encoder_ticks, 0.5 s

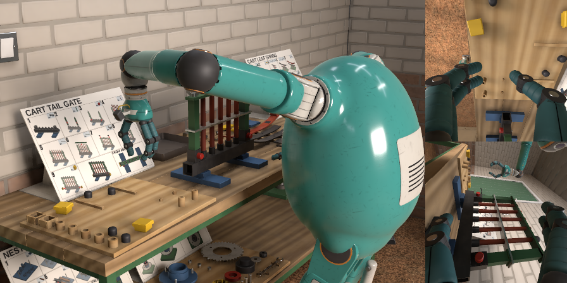R joints 68 79 -124 115 46 71 -10, 287 -174 962, 23 95 21, -24 -16 96, 126, tips 0 -75 146, 12 74 147, -12 74 147. L joints 109 103 -101 109 -73 84 26, 367 438 1046, -1 -1 -100, 100 2 -1, 40, tips 0 29 145, 12 -28 146, -12 -28 146. Torso joints 487. Base. Camera -721 1568 1523, 58 -77 -28, -80 -60 -1
2824,2947,633,3356,2566,2854,1932,126,0,-75,146,12,74,147,-12,74,147,3289,3221,898,3291,1221,3005,2339,40,0,29,145,12,-28,146,-12,-28,146,487,0,0,2048

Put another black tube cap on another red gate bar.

2824,2947,633,3356,2566,2854,1932,126,0,-75,146,12,74,147,-12,74,147,3184,3271,858,3209,1193,2908,2176,40,0,29,145,12,-29,147,-12,-28,146,487,0,0,2048
